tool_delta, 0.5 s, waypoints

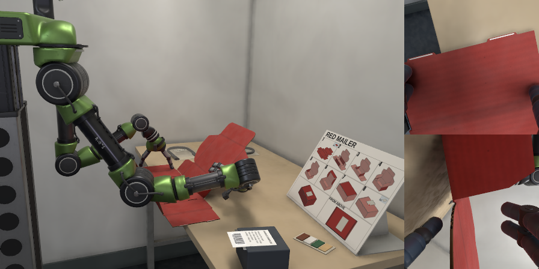R 77 463 1236, -52 17 84, -63 -74 -25, 66, tips 0 -42 146, 12 41 146, -12 41 147. L -206 535 1546, -3 98 21, 100 2 4, 126, tips 0 75 146, 12 -74 147, -12 -74 147. Base. Camera 553, 0 24 97, 100 -2 0

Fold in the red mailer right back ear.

R501518507503500486502t500500500i500500500m500500500 L497500514500500499490t500494502i500500500m500524506 B500500500
